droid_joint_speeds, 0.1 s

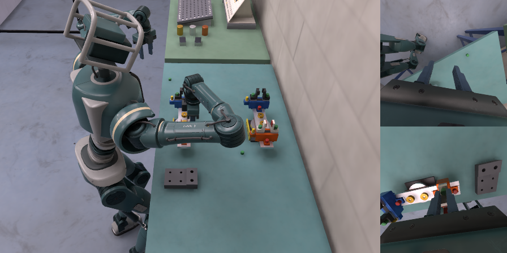R joints 110 45 -100 132 -77 84 115, 317 -141 162, 0 0 -100, -51 -86 1, 15. L joints 101 79 -78 123 -75 108 -28, 338 335 230, 1 -1 -100, 96 27 0, 47. Torso joints 406. Base. Camera -212 -964 1110, 38 60 -70, 85 -52 2

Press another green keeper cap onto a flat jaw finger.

[0.00, 0.00, 0.00, 0.00, 0.00, 0.00, 0.00, 0.76, 0.00, 0.00, 0.00, 0.00, 0.00, 0.00, 0.00, 0.57, 0.000, 0.000, 0.000, 0.00]
